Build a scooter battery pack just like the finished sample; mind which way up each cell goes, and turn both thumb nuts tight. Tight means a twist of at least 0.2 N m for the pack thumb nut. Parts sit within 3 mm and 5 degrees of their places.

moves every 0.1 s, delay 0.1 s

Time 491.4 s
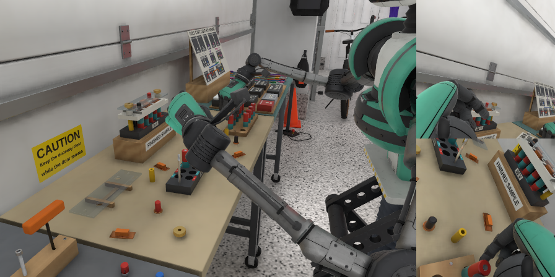C523 R520596535501600500413500450006t515532624i516561625m506544572r490540563l479540557e620566538 L495555427525532592574554461024t515481625i515428626m506457574r490460566l479461560e562584326

R500469500m500500497l501501498 L503497524518500495500t500498500i499500500m500499500r499500500l500499500
R499464498499500500500m500500497r500500497l500501498 L503498524517500495500t500492499i500504499r500500499l500500499
R497465490493500501500 L502498519514500496500t499501501i499492502r500500501l500500501
R495471480486501502500m500500497r500501497l500500498 L503499514510500497500i500496501m500500501
R494479474481501503500 L502499507506500499500
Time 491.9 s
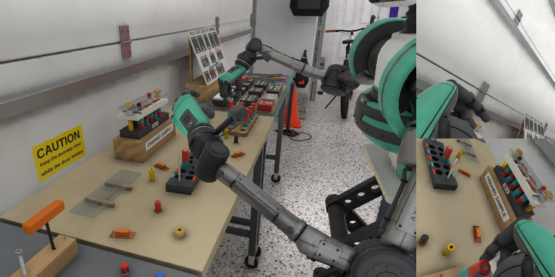C523 R519580531499600491413495451006t515532624i515561626m506544567r490540559l479541554e616563539 L496553439527502596579557477018t515477624i515430626m506456574r490460566l479461559e568596345

R493484472480502504500m500500497l500501498
R493488471480502504500m500500497r499501498l500501498
R493488471480502504500
R493488471480501503500
R493488472480502503500m500501499r500502499
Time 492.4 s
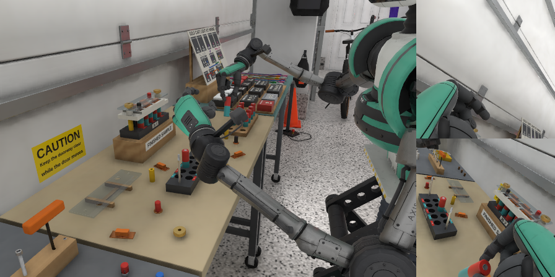C523 R516573517493592462413475458006t515532624i515561626m506545564r490542556l478542551e614569536 L496552440526500596579558478020t515478625i515429626m506456574r490460566l479461560e568597347

R493489472480502503500
R494489471480502504500
R493489470481502504500
R493489470481502504500
R493489470480502504500
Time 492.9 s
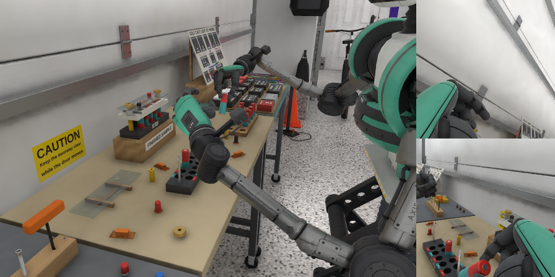C523 R512567502486574434413459472007t515532624i515561626m506545563r490543555l478542551e613578529 L496552440526500596579558478020t515478625i515429626m506456574r490460566l479461560e568597347

R493490470480501503500
R493490470480501503500
R493491470480502504500
R493490470480502504500
R493490470480502503500
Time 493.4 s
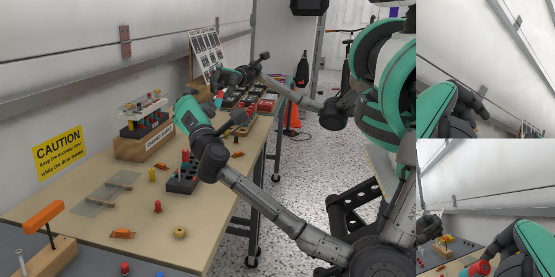C523 R508561486480546413416447491007t515532624i515561626m506545563r490543555l478542551e611588519 L496552440526500596579558478020t515478625i515429626m506456574r490460566l479461560e568597347

R493490470481502503500
R494490469480502504500
R494489469480502504500
R493490470481502503500
R494493475485502503500e498510473
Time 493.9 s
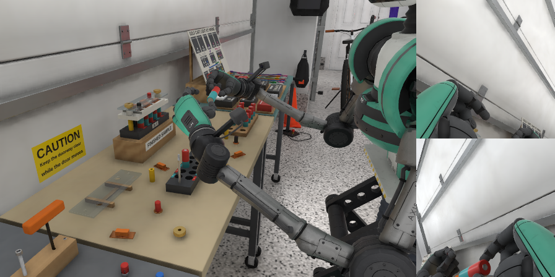C523 R505554470476514404419442512007t515532624i515561626m506545563r490543555l478542551e610597503 L496552440527500596579558478020t515478625i515429626m506456574r490460566l479461560e568597347

R496495482489501502500e499507480
R498497491494500501500
hold
hold
hold
L501501505501500499500
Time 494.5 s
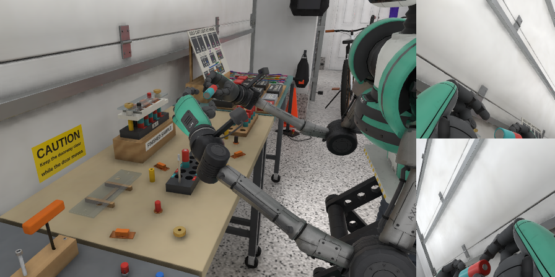C523 R503552464475500403421443521007t515532624i515561626m506545563r490543555l478542551e610600494 L496552440526500596579558478020t515478625i515429626m506456574r490460566l479461560e568597347

L502502510503500499500
L504502516503500499500
L504502517503500499500
L504501516
L504500513
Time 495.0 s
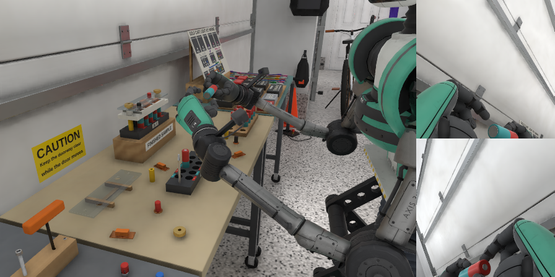C523 R503552464475500403421443521007t515532624i515561626m506545563r490543555l478542551e610600494 L498553446527496596579558481020t515478625i515429626m506456574r490460566l479461560e569599351

hold
L501499503
hold
L500500500
hold
Lt500494500i499506500
L501500501
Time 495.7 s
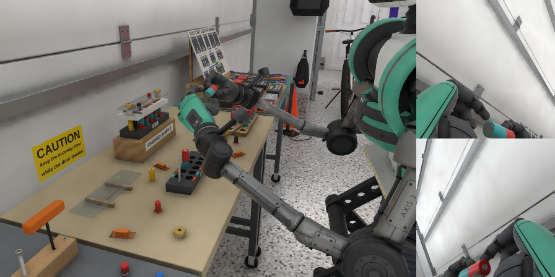C523 R503552464475500403421443521007t515532624i515561626m506545563r490543555l478542551e610600494 L498553449527496596579558481020t515477625i515429626m506456574r490460566l479461560e569599354

Lt500494500i500506500
Lt500495500i501507500
Lt500496500i501507500
Lt500496500i500505500
Lt500494499i501508498
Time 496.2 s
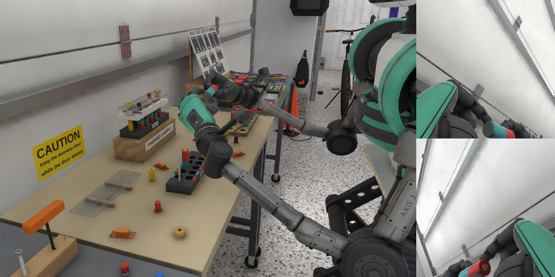C523 R503552464475500403421443521007t515532624i515561626m506545563r490543555l478542551e610600494 L499553449527496596580558481009t515470625i515437626m506456574r490460566l479461560e569599354

Lt502483494i503518493m500500497r500500498l500500498
Lt503473489i505528487r500500497l501500497
Lt504470487i506529486m500500497
Li505530486m500500497r500500497l501499497
Rt501522492i504477491 Lt503471488m500500497r500500497
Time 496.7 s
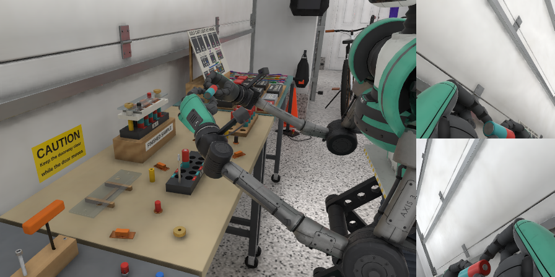C523 R503552464475500403421443520007t515532624i515561626m506545563r490543555l478542551e610600494 L499553449527496596580557481006t515468624i516439626m506456571r490460563l479461557e569599354

Rt500508498i501492498 Lt502474490i505527488m500500497l500500498
R501500501t500499500i500501500 L500499499t501482494i503519493m500500497r500500497l500500498
R501500502t501499500i500501500 L500499498t501486496i502515495m500500497l500500498
R501500504t501499500i500502500 L499499497m500500497r500499497l500499498
R503499513t501498500i500502500 L498500493498500501500m500500497l500499498
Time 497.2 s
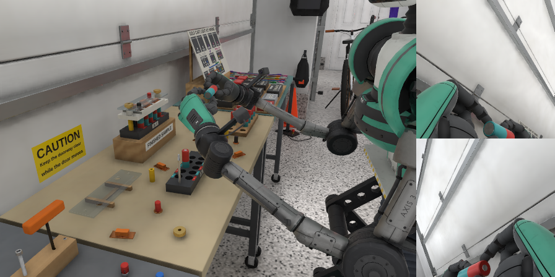C523 R503552465475500403421443521010t515529624i515563626m506545563r490543555l478542551e610600494 L499553449527496596579558481007t515469625i516439626m506456567r490460559l479460553e569599354

R507500523501501500500t500495499i499505499m500500502r500499501l500499501 L496501491495500501500m500500497r500499498
R511503532507501498500t500494500i500506500m500501504r500499502 L495502495489500502500
R514507535513501496500t500496500i500505500m500499505r500498506l501498505 L496503502484499504500m500499498r499499499l500499499
R515508535518500494500i500502500m500498508r500499504l501499504 L496503506481499505500
R515509533519500494500m500497505r500498507l500499503 L496503507480499505500e467468468
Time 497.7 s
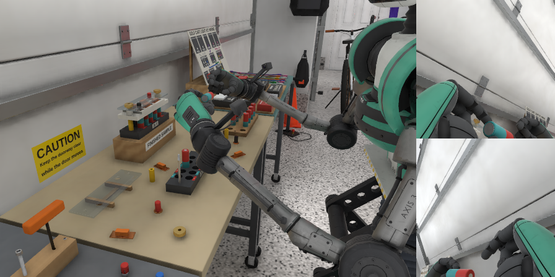C523 R508554478473512404419443515019t515524624i515570626m506545567r490541559l479540554e613598502 L497555447526513596577557472007t515469625i516439626m507455563r490458557l478459551e564595346

R514509532520500494500t500501500m500501503r500499505l501498503 L495503507480499504500r500499499e467465471
R514510531520501494500m500500502r500499505l501499503 L495504506480499504500e470466479
R514510530520501494500m500500502r500500502 L496504506480499504500r500499499e473471488
R515510530519501494500m500500502 L496504507479499505500t503485495
R515511531520501493500m500500502l500500501 L496504508479499505500
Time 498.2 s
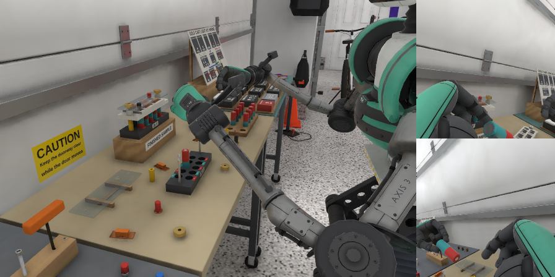C523 R515561494475546415413450498017t515525624i515570626m506543573r490540566l479539558e620589518 L494558450522546586574549454007t515469625i516439626m507455562r490457556l478458551e549580334

R515510531520500493500 L495503508480499505500
R514510530520500494500 L495504507480498505500
R514510530519501494500 L496504508480498505500
R514511529520501494500l500501501 L496504508480499505500
R515511529520501494500 L496504509480499504500
